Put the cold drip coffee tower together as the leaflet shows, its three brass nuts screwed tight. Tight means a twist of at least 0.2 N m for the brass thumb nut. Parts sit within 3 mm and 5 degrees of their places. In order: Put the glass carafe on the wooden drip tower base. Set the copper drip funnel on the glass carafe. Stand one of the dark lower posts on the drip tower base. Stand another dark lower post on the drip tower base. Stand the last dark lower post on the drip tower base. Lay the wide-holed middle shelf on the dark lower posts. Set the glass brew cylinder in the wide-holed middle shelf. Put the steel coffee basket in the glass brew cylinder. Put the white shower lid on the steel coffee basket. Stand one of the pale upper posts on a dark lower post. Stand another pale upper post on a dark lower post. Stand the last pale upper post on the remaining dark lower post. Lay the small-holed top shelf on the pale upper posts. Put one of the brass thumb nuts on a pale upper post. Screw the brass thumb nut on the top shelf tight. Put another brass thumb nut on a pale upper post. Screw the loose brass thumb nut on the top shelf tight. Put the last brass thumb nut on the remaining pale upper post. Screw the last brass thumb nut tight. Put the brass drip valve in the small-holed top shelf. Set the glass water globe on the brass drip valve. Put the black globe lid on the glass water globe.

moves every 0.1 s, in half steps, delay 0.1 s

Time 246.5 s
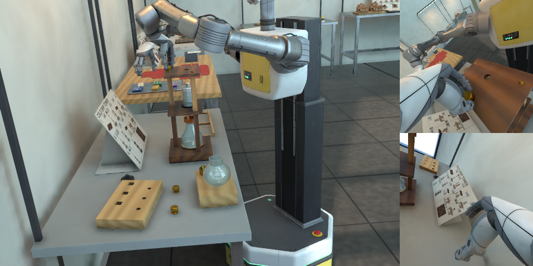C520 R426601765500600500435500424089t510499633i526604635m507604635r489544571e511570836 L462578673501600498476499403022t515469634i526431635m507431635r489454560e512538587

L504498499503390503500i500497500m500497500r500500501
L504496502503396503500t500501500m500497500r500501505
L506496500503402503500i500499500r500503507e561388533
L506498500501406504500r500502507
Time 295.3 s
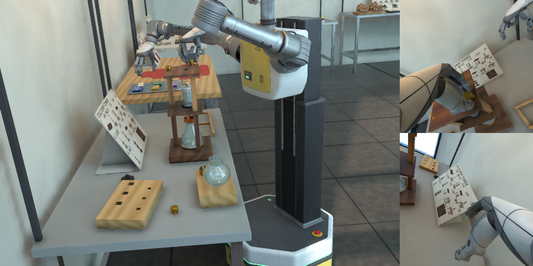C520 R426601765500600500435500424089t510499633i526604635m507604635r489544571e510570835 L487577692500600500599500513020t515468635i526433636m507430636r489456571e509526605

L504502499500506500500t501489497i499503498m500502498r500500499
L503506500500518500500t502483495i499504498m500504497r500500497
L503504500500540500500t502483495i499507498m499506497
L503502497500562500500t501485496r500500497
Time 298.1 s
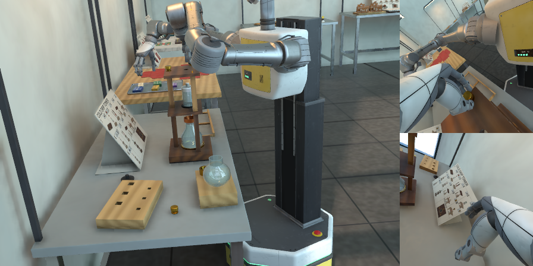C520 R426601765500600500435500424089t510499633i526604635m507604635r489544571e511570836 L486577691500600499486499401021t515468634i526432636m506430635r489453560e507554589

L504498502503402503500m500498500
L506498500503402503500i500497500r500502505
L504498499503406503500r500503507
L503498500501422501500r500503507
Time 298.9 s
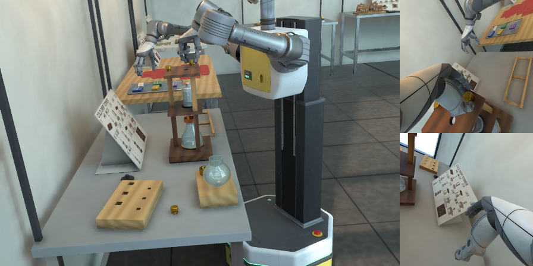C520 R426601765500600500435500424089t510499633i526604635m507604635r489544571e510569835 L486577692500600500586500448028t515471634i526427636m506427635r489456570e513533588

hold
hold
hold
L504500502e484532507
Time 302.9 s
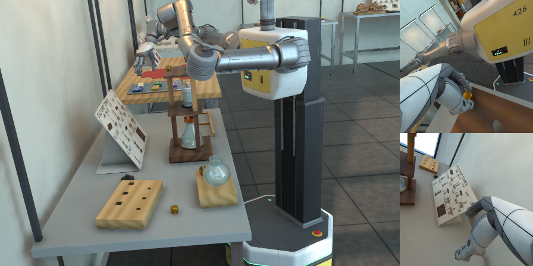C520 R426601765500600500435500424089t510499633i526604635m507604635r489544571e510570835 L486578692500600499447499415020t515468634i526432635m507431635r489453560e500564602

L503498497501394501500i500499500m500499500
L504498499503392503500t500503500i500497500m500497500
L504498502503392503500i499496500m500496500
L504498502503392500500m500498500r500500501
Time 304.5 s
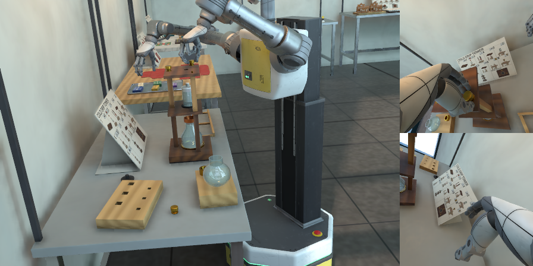C520 R426601765500600500435500424089t510499633i526604635m507604635r489544571e510570835 L487577692500600500591500543029t515472634i525427636m507427635r489457571e514512614

L503498500500488500500t500498500i500502500m500501500
L504498502500480500500t501495500i500505500m500504500
L504498502499486501500i500505500
Lt501496500i500506500m500504500
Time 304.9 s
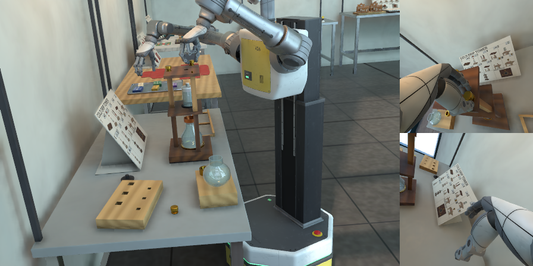C520 R426601765500600500435500424089t510499633i526604635m507604635r489544571e510570835 L487577692500600500586500550023t515469634i525430636m507429635r489457571e514511616

Lt500499500i500506500m500504500
L503500497t500501500i500501500m500504500
L504502499500506500500t500496499i500502499m500500499
L504506499500518500500t501489497i499504498m500501499r500499498
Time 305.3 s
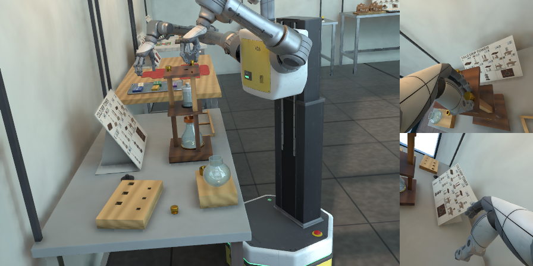C520 R426601765500600500435500424089t510499633i526604635m507604635r489544571e510570835 L486577692500600500586500551020t515469635i526433636m507432635r489457571e514510617

L504504499500544500500t502484496i499507498m500504498r500500497
L503502497501570499500t501485496m500505498r500500497e498540428
L503502497501596499500t501487496i499508498m500506498r500500497
L503504497501612499500t501487496r500500497
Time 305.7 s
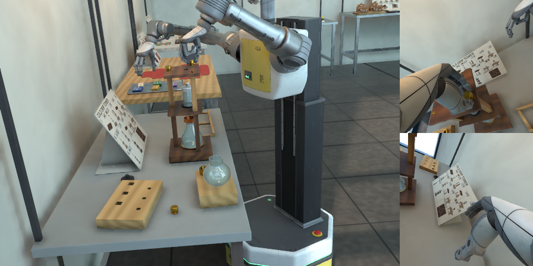C520 R426601765500600500435500424089t510499633i526604635m507604635r489544571e510570835 L487578692501600499599500514018t516466634i526433636m507432634r489457568e514515609

L503504497503618500500t501487496r500500497
L503502497503620500500t501487496r500500497
L501502499503618500500t501487497m500505499r500499497
L501502499503614500500t501487497r500499497
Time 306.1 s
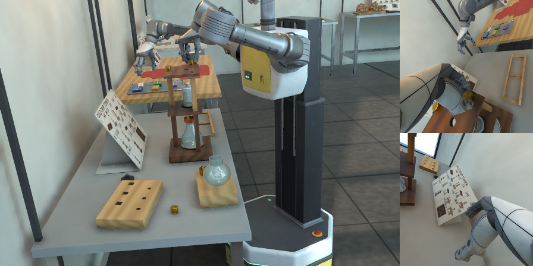C520 R426601765500600500435500424089t510499633i526604635m507604635r489544571e510570835 L487578692500600499574499433017t516467634i526434636m507432634r489456564e514533588

L501502499501614499500t501486496r500499497
L501504499501614499500t501486496r500499498
L500504500501616499500t501486496
L503502500501618499500t501487496r500498499
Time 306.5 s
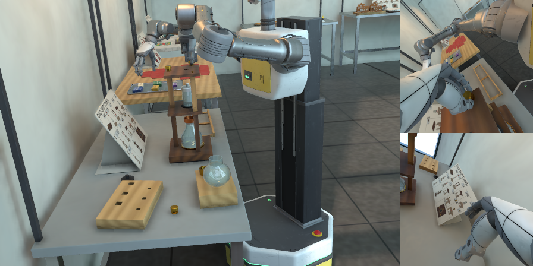C520 R426601765500600500435500424089t510499633i526604635m507604635r489544571e510570835 L486578691499600499499499400017t516466634i526434636m507432635r489455561e511547585

L504502502500610497500t501487496
L504502502500592497500t501486496
L503502500499558499500t501487496
L504502499499524499500t501487496
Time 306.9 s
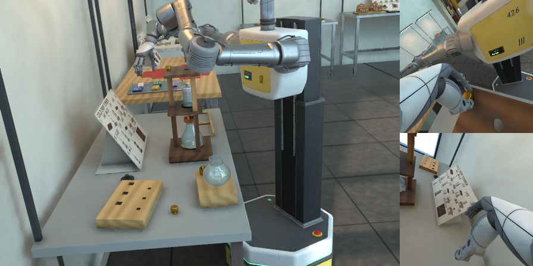C520 R426601765500600500435500424089t510499633i526604635m507604635r489544571e510570835 L486578692500600501433501426017t516466634i526434636m507432635r489453560e501557600

Lt501487496
Lt501487496
Lt501487496
L503502500499492501500t501492498i499504499m500503499
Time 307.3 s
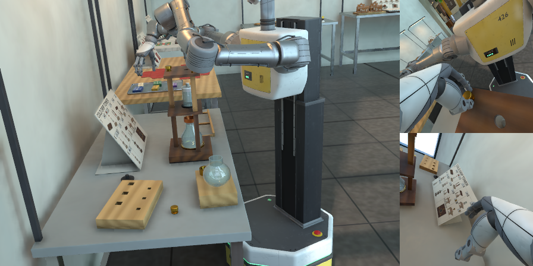C520 R426601765500600500435500424089t510499633i526604635m507604635r489544571e510570835 L487578692500600501429501430017t516466634i526434636m507432635r489453560e500557603

L503498500499470501500t500499500i500501500m500501500
L503496500500440500500t500501500i500499500m500499500
L503498497500410500500e540470426
L504498496501392501500i500499500m500499500
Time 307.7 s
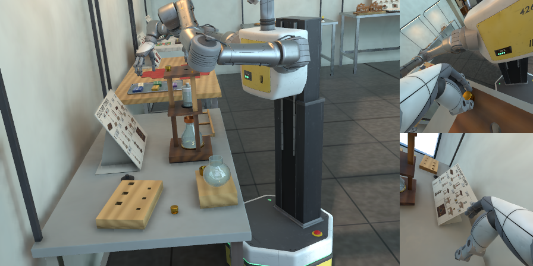C520 R426601765500600500435500424089t510499633i526604635m507604635r489544571e510570835 L486578692500600499454499411020t515469634i526433636m507431635r489453560e502556598

L506496497501384501500t500501500i500499500m500499500
L504496499501384501500t499503500i500496500m500496500
L504498502503384503500t499504500i500496500
L504498502503392503500t500502500m500498500
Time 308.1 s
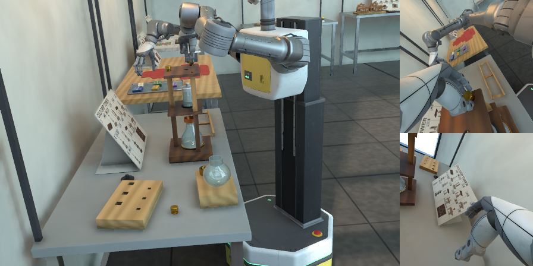C520 R426601765500600500435500424089t510499633i526604635m507604635r489544571e510570836 L486578691501600498536498407025t515470634i526430636m507428635r489453560e513541584

L506498500503414503500i500497500r500502505
L504498499503442503500i499499500r500503507
L501498499501472501500r500503507
Lr500501506
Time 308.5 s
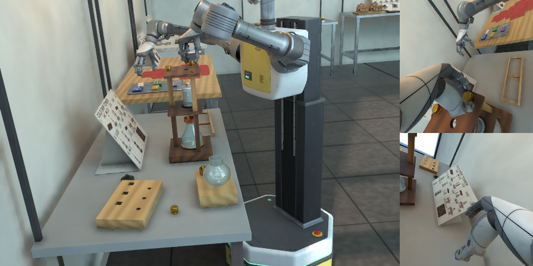C520 R426601765500600500435500424089t510499633i526604635m507604635r489544571e510570835 L487578692500600500580500440028t515472634i526427636m507427635r489456566e517529586

hold
Lr500500503
L506498500499496501500t500498500i500504499m500503500
L506498500499486501500t501496500i500507499m500505500
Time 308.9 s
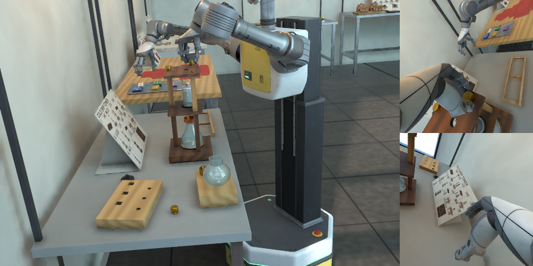C520 R426601765500600500435500424089t510499633i526604635m507604635r489544571e510570835 L486578692500600500581500441028t515471634i525427636m507427635r489457571e517529587

L503498500501482501500i500506500m500505500
L503498500501488501500t501496500i500504500m500505500
L503500497500496500500t500501500i500504500m500501500
Lt500497499i500501499m500502499
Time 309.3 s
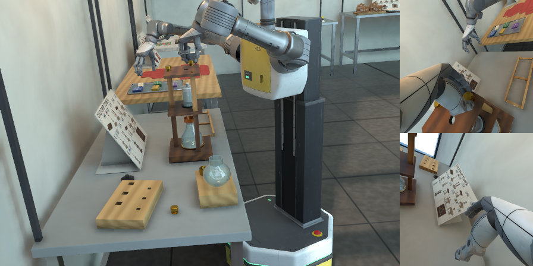C520 R426601765500600500435500424089t510499633i526604635m507604635r489544571e510570835 L487577692500600500586500450020t515469634i526433636m507432636r489457571e517527589

L501500499500502500500t501491498i499503499m499504498r500500498
L503504500500508500500t501487497i499504499m499505498r500500497
L504506499500524500500t501488497i499505499r500500497
L503504497500548500500t501488497i499506498m500506498r500500497
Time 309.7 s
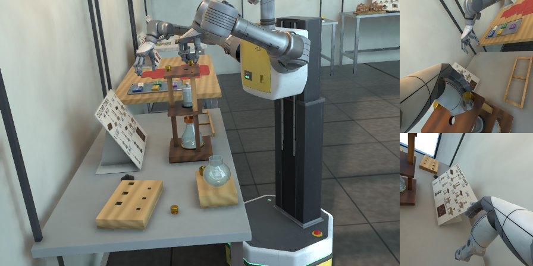C520 R426601765500600500435500424089t510499633i526604635m507604635r489544571e510570835 L487578692500600500584500445018t516467634i525434635m506432635r489457569e517528588

L503504497500570500500t501488497r500500497
L503504497500590500500t500488497r500500497
L501504499500602500500t500488497r500500497
L500504500501606499500t500488496r500499497e460576519
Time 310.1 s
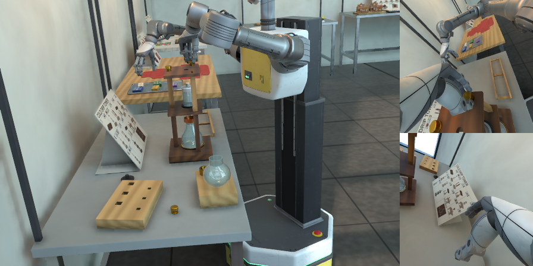C520 R426601765500600500435500424089t510499633i526604635m507604635r489544571e510570835 L487578692499600499542500409017t516467634i525434635m506433635r490457565e516536583

L500504500500606497500t500488496r500499497
L503504500500608497500t500488496r500499497
L503502500500608500500t500488497r500499498
L503502500500608500500t500488497
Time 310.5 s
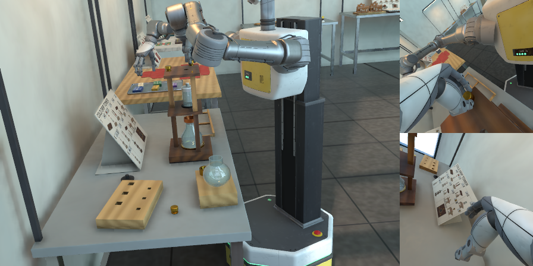C520 R426601765500600500435500424089t510499633i526604635m507604635r489544571e510570835 L486578692499600500465500406017t516467633i525434635m506433635r489455562e507550590

L506504500499602499500t500488497r499498499
L506504500499590499500t500488497e465510588
L503502500497568500500t500488497e480488566
L503502500497536500500t500488497
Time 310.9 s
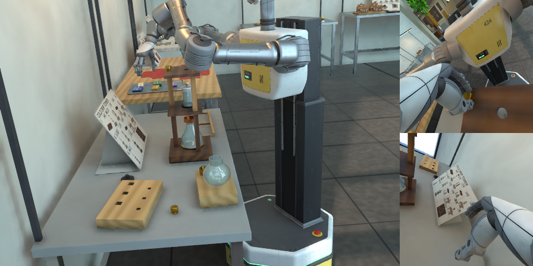C520 R426601765500600500435500424089t510499633i526604635m507604635r489544571e510570835 L487578692500600501413500451017t516467633i525434635m506433635r489453560e498556607

Lt500488497
Lt500488497m500505498
Lt499488497
Lt499488497
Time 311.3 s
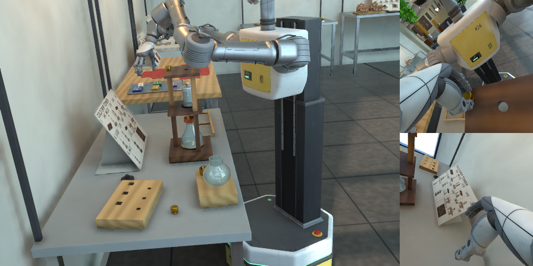C520 R426601765500600500435500424089t510499633i526604635m507604635r489544571e510570835 L487578692500600500409500459017t516467634i525434635m506433635r488453560e497555611

L503502500500494500500t500492498i499504499m500503499
L503498500500476500500t500498500i500501500m500501500
L504496499500452500500t500501500i500499500m500499500e515488458
L504498499500426500500
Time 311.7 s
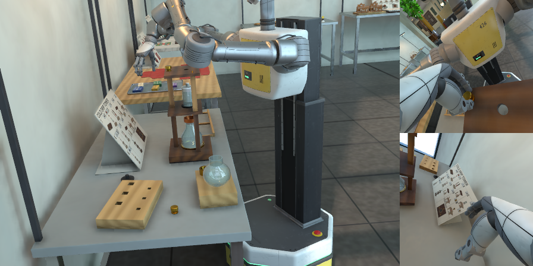C520 R426601765500600500435500424089t510499633i526604635m507604635r489544571e510570835 L486578692500600500415500448019t515468634i525434635m506432635r488453560e498554610

L503498497501406501500i500499500m500499500
L504498496501400501500t500500499i500499500m500499500e548466414
L506498497503398500500t500502500i500497500m500497500
L504498499503398500500
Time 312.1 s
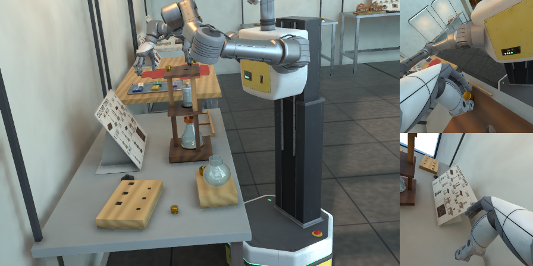C520 R426601765500600500435500424089t510499633i526604635m507604635r489544571e510570835 L486578692500600498466498406022t515469633i526432635m506430635r488453560e506549594

L503496500503398503500
L503496500503400503500i500497500m500499500r500502504
L506498500503406503500m500499500r501503507
L506498500503424503500r501503507
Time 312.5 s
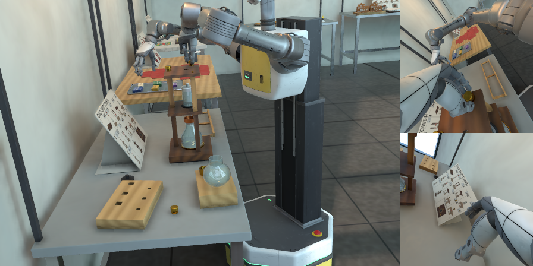C520 R426601765500600500435500424089t510499633i526604635m507604635r489544571e510570836 L486578692501600499540499408027t515471634i525429635m506428635r489455562e517533583

L504496499503448503500m500499500r500501506
L504498499501474501500r500500504
Lr500500503
hold
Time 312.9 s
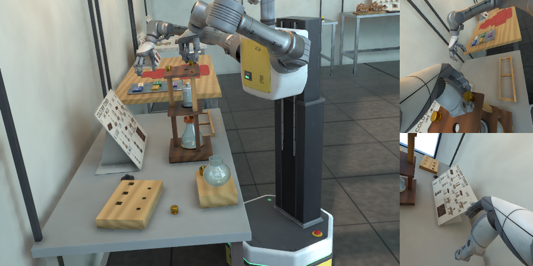C520 R426601765500600500435500424089t510499633i526604635m507604635r489544571e510570835 L487578692500600500567500426028t515471634i525427635m506427635r489456570e521525585

Lr500500501
L503498500500496500500t500499500i500502500m500502500
L503498500500486500500t501496500i500504500m500504500
L501500499500480500500i500504500m500504500
Li500504500m500504500
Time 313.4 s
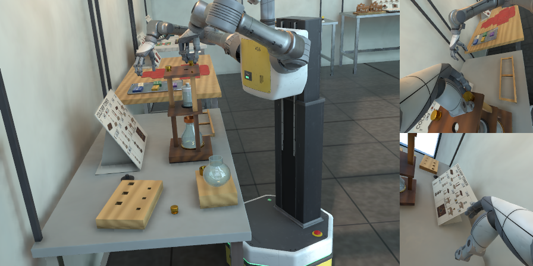C520 R426601765500600500435500424089t510499633i526604635m507604635r489544571e510570835 L487578692500600500570500429025t515470634i525429635m506429635r489456571e521524585

L504498499t500500501i500504500m500504500
Lt500502500i500504500m501500500
L504500499i500505500m500499500
L503504500499508501500t500497500i500501500m500501500
